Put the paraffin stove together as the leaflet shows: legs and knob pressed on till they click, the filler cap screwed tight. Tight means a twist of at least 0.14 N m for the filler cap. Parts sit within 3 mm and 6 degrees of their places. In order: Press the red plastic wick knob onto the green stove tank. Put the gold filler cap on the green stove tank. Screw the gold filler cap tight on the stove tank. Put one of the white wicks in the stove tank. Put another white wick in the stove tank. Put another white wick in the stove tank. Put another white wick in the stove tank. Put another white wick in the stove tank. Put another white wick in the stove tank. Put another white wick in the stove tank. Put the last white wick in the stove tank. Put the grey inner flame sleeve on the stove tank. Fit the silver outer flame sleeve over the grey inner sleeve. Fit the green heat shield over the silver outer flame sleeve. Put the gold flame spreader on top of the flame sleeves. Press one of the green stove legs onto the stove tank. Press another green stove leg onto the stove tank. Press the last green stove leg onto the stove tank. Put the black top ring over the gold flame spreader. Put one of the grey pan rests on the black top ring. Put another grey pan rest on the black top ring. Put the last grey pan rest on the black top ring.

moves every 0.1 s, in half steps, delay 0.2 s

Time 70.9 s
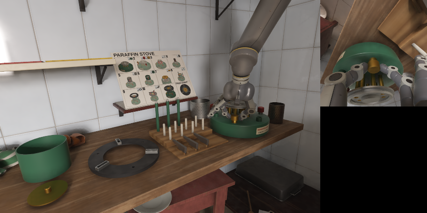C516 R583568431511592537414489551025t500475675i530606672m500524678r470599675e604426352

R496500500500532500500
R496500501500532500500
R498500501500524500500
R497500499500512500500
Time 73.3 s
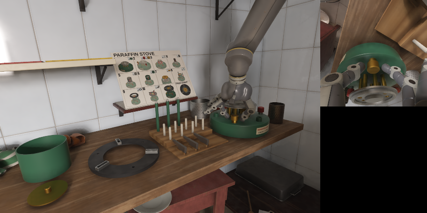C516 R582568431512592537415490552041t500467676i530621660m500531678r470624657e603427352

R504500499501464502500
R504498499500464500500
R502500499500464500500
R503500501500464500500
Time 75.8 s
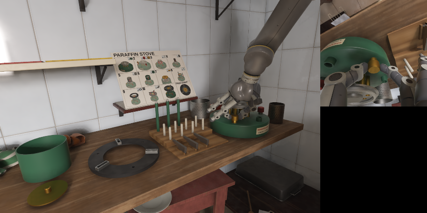C516 R583568431491592538401490502025t500475676i530610668m500524678r470609669e617425353

R496498500500532500500i500497502r500503498e466500494
R497498499500532500500i500498501
R497498499500532500500i500497502
R497498499500532500500i500498501
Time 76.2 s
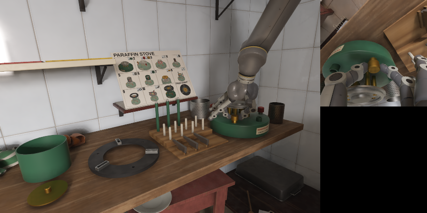C516 R583568431500592539404489526025t500475676i530605672m500524678r470603673e609425352

R497498499500532500500i500498501
R497498499500532500500
R496500500500532500500
R496500501501532497500t500514495i500498501m500479492
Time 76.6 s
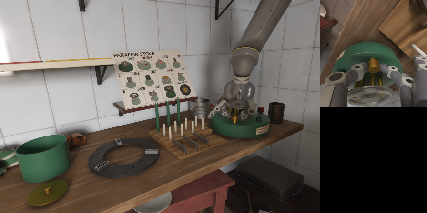C516 R583568431508592538412489545025t500475676i530603673m500524678r470604673e605426352

R496498501501532497500
R496500501500532500500
R498500501501524502500
R498500501500512500500
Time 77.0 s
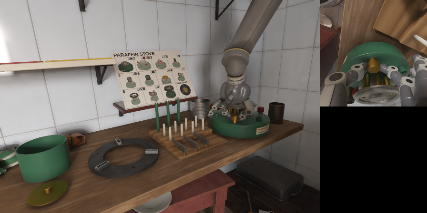C516 R583568431519592534427490568025t500475676i530601674m500524678r470604673e598428353

hold
hold
Rt500511496i500499500m500483494r500503498
Rt500504499m500493498r500501499
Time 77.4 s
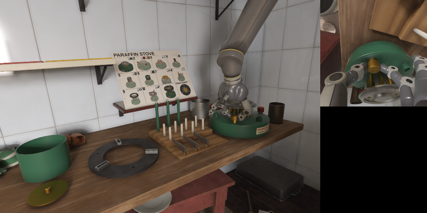C516 R583568431522592532433490574025t500475676i530601674m500524678r470604673e598429353

Rt500499500i500501500m500501500r500501500
Rt500498500i500501500m500502500
Rt500497500m500503500
Rt500496500m500504500r500501499
Rt500494500i500510493m500505500r500510494
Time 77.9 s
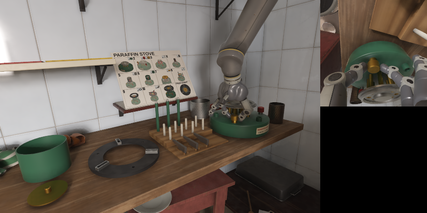C516 R582568431522592532433490574030t500472676i530601674m500526678r470604673e598429353

Ri500517489r500514490
Ri500518488r500514490
Ri500513490r500512490
R500498500500498500500i500507494r500508493
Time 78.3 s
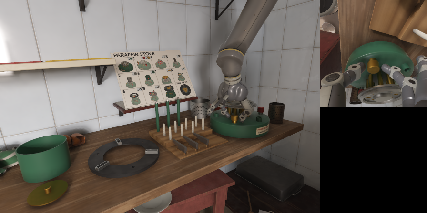C516 R582568431522592532433490574040t500467676i530616665m500531678r470615665e598429353

R502498499500486500500i500506495r500506495
R502500499500472500500
R504500499500466500500
R502500499501464502500
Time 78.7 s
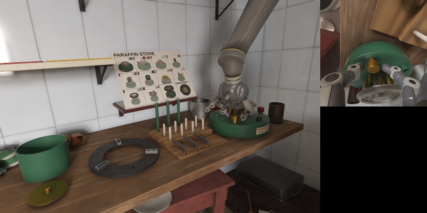C516 R582568431518592535426490566041t500467676i530624658m500531678r470625657e599428352

R501500497501464502500
R504500499500464500500
R504500499500464500500
R502500499500464500500
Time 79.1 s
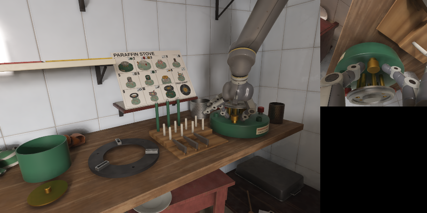C516 R583568431509592538412490546041t500467676i530624657m500531678r470624657e603426351

R504498500500464500500
R504498500498464501500
R503500501498464501500
R503502501501464502500
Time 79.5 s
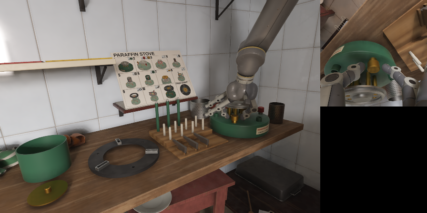C516 R583568431497592539402490516041t500467676i530624657m500531678r470624657e612425352

R503500501501464502500
R503500501498466501500
R503500501498480501500
R501500502501494502500
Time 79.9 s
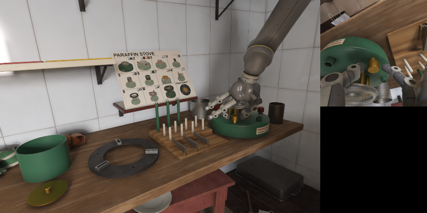C516 R583568431487592536401490489041t500467676i530624657m500531678r470624657e624427354

R497500499
hold
Rt500504500m500497500
Rt500506500m500489500
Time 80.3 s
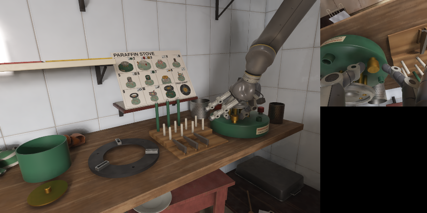C516 R583568431485592536401490486041t500467676i530624657m500531678r470624657e626427354

Rm500490500
Rt500506500m500495500
Rt500506500m500500499
Rt500503499m500494498
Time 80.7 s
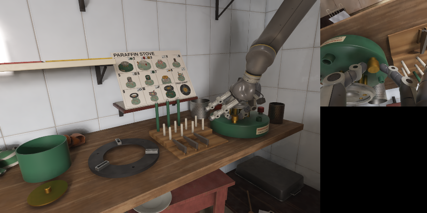C516 R583568431485592536401490486029t500472676i530624657m500524679r470624657e626427354

Rt500507497i500497503m500485495r500497502
Rt500512495i500493506m500476491r500493506
Rt500514495i500491507m500475491r500493506
R500500500500512500500i500492506r500492506
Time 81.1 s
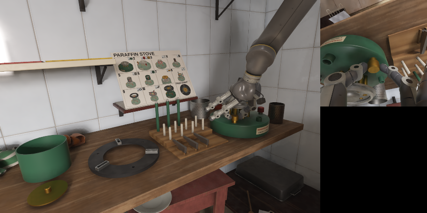C516 R583568431485592536401490486026t500473676i530622660m500523678r470621660e626427354

R499500498500526500500i500492506m500477491r500492506
R499500498500532500500i500492505r500492506
R499500498500532500500i500492505r500492505
R499498498500532500500i500492505r500492505
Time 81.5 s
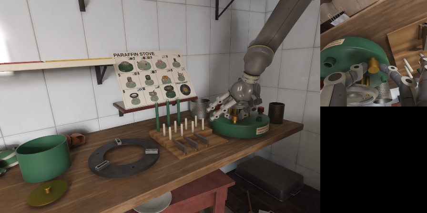C516 R583568431490592538401489499026t500474676i530613666m500523678r470613666e621426353

R497498499499532498500i500492505e462498495
R497500499499532498500i500492505r500494504
R497500499500532500500
R499500498500532500500
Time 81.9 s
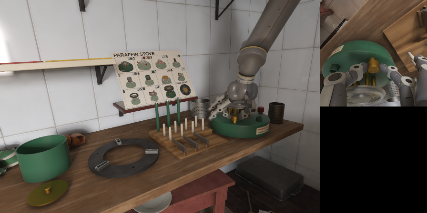C516 R583568431499592539403490523025t500474676i530603673m500523678r470605672e611425352

R499500498500530500500r500499500
R497500499500530500500r500501499
R497500499499532498500
R497500499499532498500r500498501
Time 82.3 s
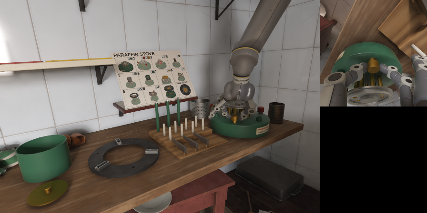C516 R583568431509592538413489548025t500474675i530599675m500523678r470601674e603426351

R498500501500532500500
R498500501500532500500
R498500501500530500500
R500500500500518500500
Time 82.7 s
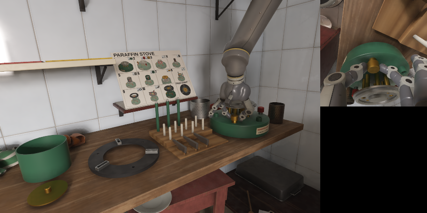C516 R582568431519592534428490568025t500474675i530599675m500523678r470600675e599428353

R499500498
hold
hold
Rt500507498m500487496
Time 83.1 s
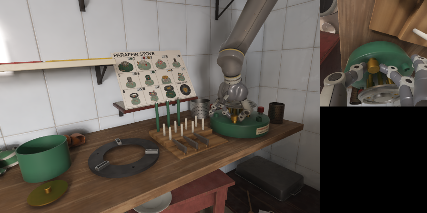C516 R582568431521592532433490574025t500474675i530599675m500523678r470599675e597429353

Rt500501500m500499500
Rt500499500m500501500
Rt500497500m500502500
Rt500496500m500503500
Rt500494500i500506497m500506500r500506497
Ri500514491r500514491
Rt500497500i500514491r500519487
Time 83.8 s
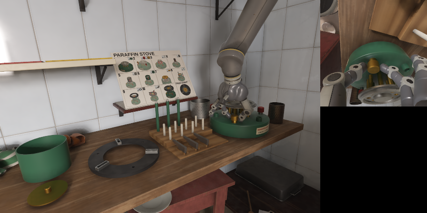C516 R582568431521592532433490574031t500471676i530599675m500526678r470599675e597429353

Ri500513491r500517488
Ri500514490r500512490
R500498500500494500500i500511491r500507494
R502498499500480500500r500503497
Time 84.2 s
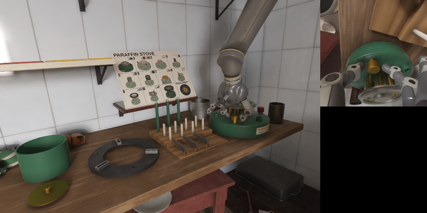C516 R582568431521592532433490574041t500467676i530613666m500531678r470617664e597429353

R504500499500468500500i500504497r500505496
R504500499500464500500
R504500499500464500500i500501499
R502498499500464500500
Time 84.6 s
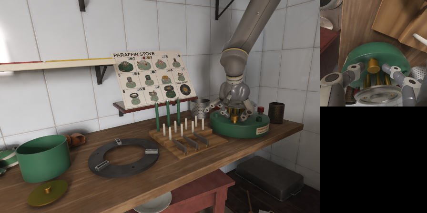C516 R583568431516592535421490561041t500467676i530624657m500531678r470622659e600427352

R503498501500464500500
R503500501501464502500
R504502499501464502500
R504500499500464500500
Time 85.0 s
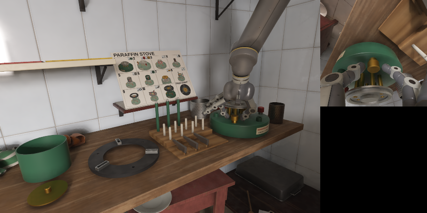C516 R583568431505592539408490537041t500467676i530624657m500531678r470625657e606425351

R502500499500464500500
R503500501500464500500
R504500500498464501500
R504500500499464503500
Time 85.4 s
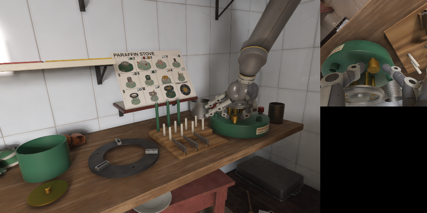C516 R583568431495592539401490509041t500467676i530625657m500531678r470625657e615425352

R503500501501472502500
R500500500501486502500
hold
hold
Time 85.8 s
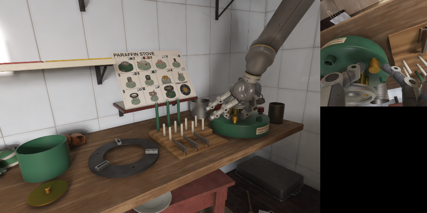C516 R584568431486592536401490487041t500467676i530625657m500531678r470625657e624426354

hold
hold
Rt500503500m500496500
Rt500510500m500494500
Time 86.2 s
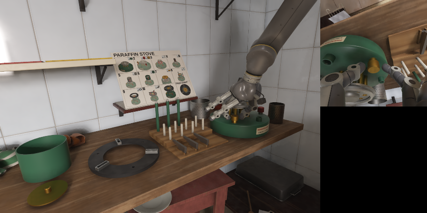C516 R583568431485592536402489486041t500467676i530625657m500531678r470625657e626427354

Rt500505500
Rt500505500m500494500
Rt500499500m500494500
Rt500505498i500498502m500492497r500498501
Rt500511496i500493506m500485494r500495504
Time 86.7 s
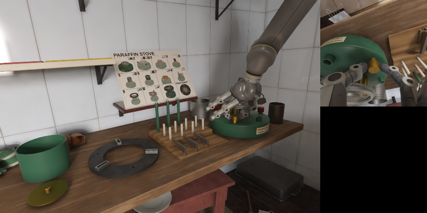C516 R583568431485592536402489486029t500473676i530625657m500525679r470625657e626427354

Rt500516495m500479491r500493506
R501500502500502500500i500492506r500492506
R500498500500512500500i500492506m500479492r500492506
R499498498500524500500i500492506r500492506
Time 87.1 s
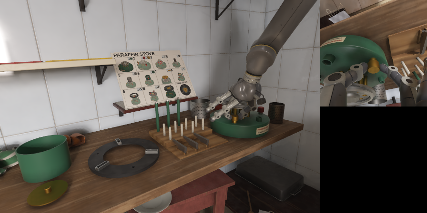C516 R583568431485592536402489486026t500474675i530619662m500524678r470620661e626427354

R497498499500530500500i500492505r500492505
R497498499499532498500i500492505r500492505
R498498501500532500500i500492505r500492505
R498498501500532500500i500492505r500492505e461498493
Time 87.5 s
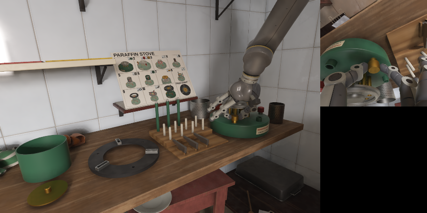C516 R583568431493592538401490507026t500475675i530608669m500524678r470608669e615425352

R498498501500532500500i500492505r500492505
R498500501500532500500i500493503r500492504
R498500501501532497500
R498500501501532497500
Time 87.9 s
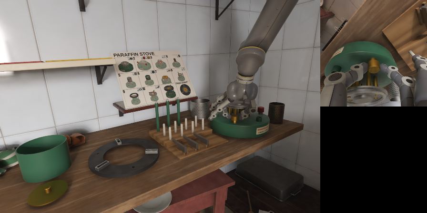C516 R583568431502592539406489531026t500475675i530599675m500524678r470599675e607425351

R498500501500532500500i500498501r500497501
R499500503500532500500
R499500503500532500500
R498500501500530500500
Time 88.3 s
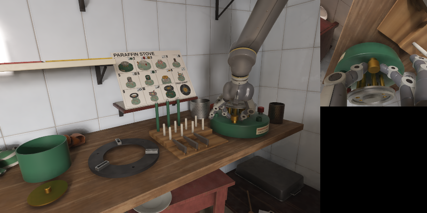C516 R583568431512592537416490554026t500475675i530596676m500524678r470595676e601427351

R498500501500530500500e488510509
R499500503500530500500
R499500503500520500500
hold
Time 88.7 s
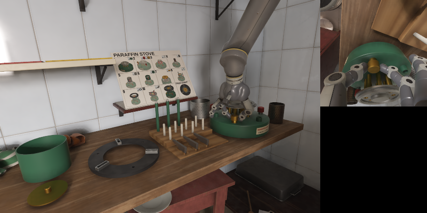C516 R582568431521592533431490572026t500475675i530595676m500524678r470594676e598428353

hold
Rt500511496m500483494
R500500500t500504499m500493498
Rt500499500m500501500
Rt500498500m500502500
Rt500497500m500503500
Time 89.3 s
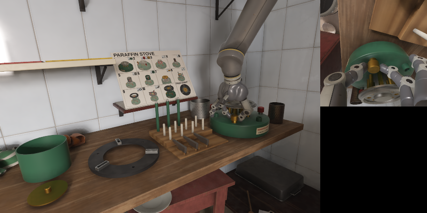C516 R582568431522592532433490574029t500473676i530595676m500526678r470594676e597429353

Rt500496500m500504500
Rt500494500i500513493m500505500r500514493
Rt500496500i500517491r500517491
R500500500i500520488r500517490
Ri500516489r500516489
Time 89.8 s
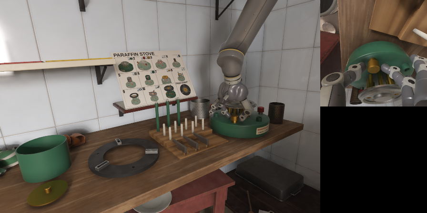C516 R582568431522592532433490574039t500468676i530605672m500530678r470604672e597429353

R500500500500498500500i500513490r500514490
R502500499500486500500i500509493r500511492
R502498499500472500500i500505495r500506495
R504498499500466500500
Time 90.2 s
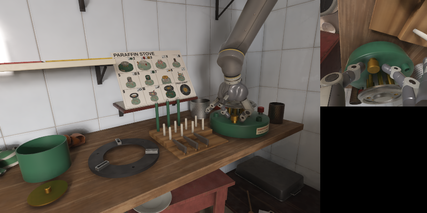C516 R582568431520592533430490571041t500467676i530622659m500531678r470622659e598428353

R504500499500464500500
R502500499500464500500i500505496r500502498
R502498499500464500500i500505496
R502500499500464500500
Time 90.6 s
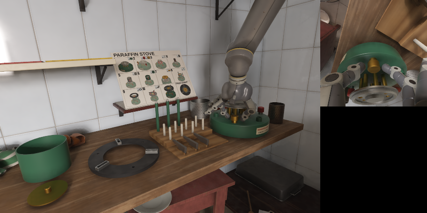C516 R583568431511592537414490549041t500467676i530620661m500531678r470623659e602426351

R504500499501464502500r500503497
R504500499501464502500
R504500500500464500500
R503500501498464501500
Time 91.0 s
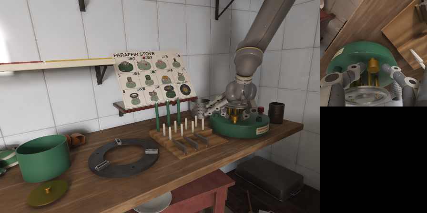C516 R583568431500592539403490523041t500467676i530624657m500531678r470623659e609425351

R503500501498464501500
R504500500500464500500
R503500501501466502500
R501500502499480503500
